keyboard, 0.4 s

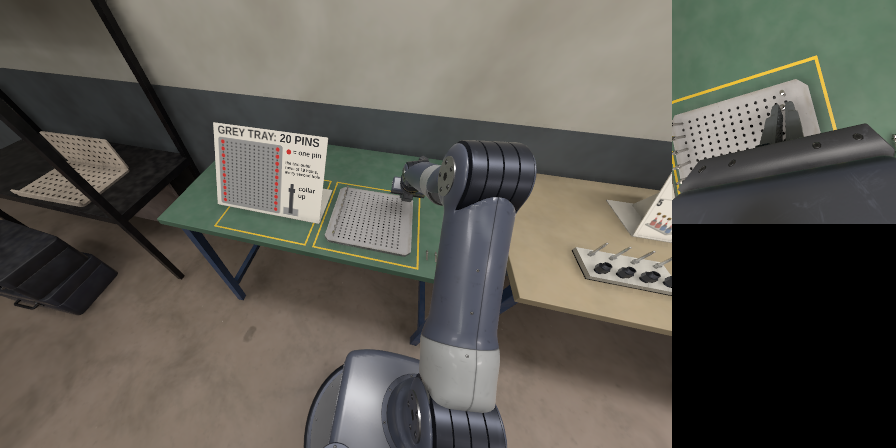R 255 598 643, 12 85 51, 97 0 -24, 7. Base. Camera 665, 0 77 64, 100 0 0

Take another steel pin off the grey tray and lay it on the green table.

> d49 r10 s29 k13 j3 x2
